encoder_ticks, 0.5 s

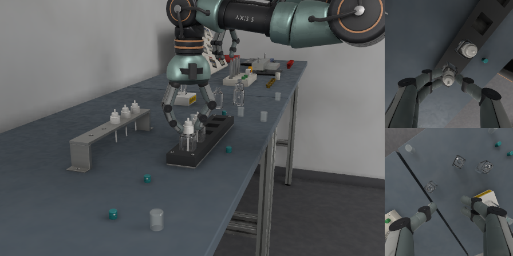R joints 27 12 75 11 -102 -75, 557 -331 1012, 0 0 -100, 31 95 0, 45, tips 0 -32 145, 12 30 146, -12 30 147. L joints -5 8 102 9 -97 41, 395 279 931, 1 0 -100, -77 -64 0, 24, tips 0 21 146, 12 -20 146, -12 -20 147. Torso joints 925. Base. Camera 20 1018 1164, 43 -86 -28, -90 -44 0
2360,2188,2896,2172,886,1189,45,0,-32,145,12,30,146,-12,30,147,1996,2144,3208,2145,948,2517,24,0,21,146,12,-20,146,-12,-20,147,925,0,0,2048

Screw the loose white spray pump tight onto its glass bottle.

2359,2188,2896,2172,886,1189,45,0,-32,145,12,30,146,-12,30,147,2002,2139,3202,2138,943,3235,24,0,21,146,12,-20,146,-12,-20,147,925,0,0,2048
